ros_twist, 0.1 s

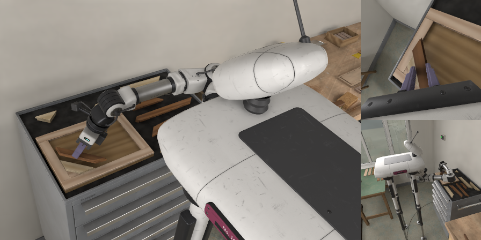R 603 229 66, 19 43 -88, 70 -69 -19, 26. Base. Camera -195 521 978, 56 -49 -67, -57 -81 12

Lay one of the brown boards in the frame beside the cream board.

twist: {linear: {x: 0.007, y: 0.001, z: -0.062}, angular: {x: -0.09, y: -0.08, z: 0.00}}
gripper: {position: 0.000}
cmd_vel: {linear: {x: 0.000, y: 0.000}, angular: {z: 0.00}}
